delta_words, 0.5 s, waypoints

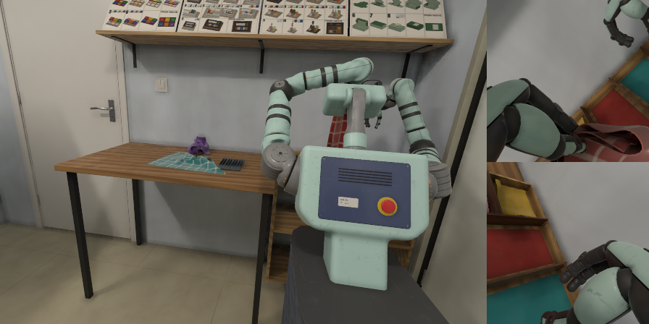R 630 106 1163, 0 100 0, -37 0 93, 34, tips 13 16 105, 17 63 105, 4 63 105. L 447 38 1047, 3 98 20, -14 20 -97, 0, tips 11 -30 106, 16 -43 105, 2 -42 106. Base. Camera 1158, 2 27 96, 100 -6 0

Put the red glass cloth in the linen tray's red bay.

R right 0 tipaway 0 close 1t500500500i500500500m500501501 L left 6 down 43 near 45 tipnear 5 tipleft 1t504478492i501514494m502508496 B500500500
